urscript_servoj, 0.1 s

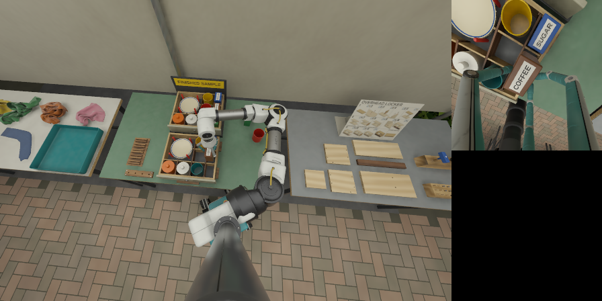R joints 82 44 -79 118 -94 96 15, 391 -90 182, 1 1 -100, -52 -85 -2, 41, tips 0 -39 198, 12 17 195, -12 17 195. Torso joints 383. Base. Camera 39 -24 1083, 33 -16 -93, -44 -90 0
servoj([1.4383, 0.7618, -1.3871, 2.0658, -1.6374, 1.6738, 0.2693])
rq_move(195)
set_thumb([0.000, -0.039, 0.198])
set_index([0.012, 0.017, 0.195])
set_middle([-0.012, 0.017, 0.195])
set_torso([0.383])
set_base([0.000, 0.000, 0.0000])

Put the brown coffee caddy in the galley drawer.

servoj([1.4173, 0.7659, -1.3977, 2.0681, -1.6611, 1.6542, 0.2657])
rq_move(217)
set_thumb([0.000, -0.008, 0.191])
set_index([-0.001, -0.001, 0.188])
set_middle([0.002, -0.001, 0.189])
